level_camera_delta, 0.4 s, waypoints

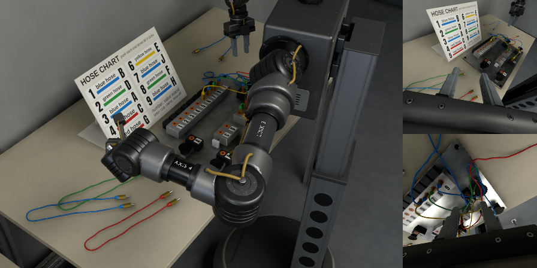R 164 1045 1638, 11 97 -21, 88 0 48, 40. L -163 904 977, 1 50 87, 100 0 -2, 40. Base. Camera 1232, 1 67 74, 100 -1 0

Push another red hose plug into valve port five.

R566513604520549506500 L500500500500500500500 B500500500
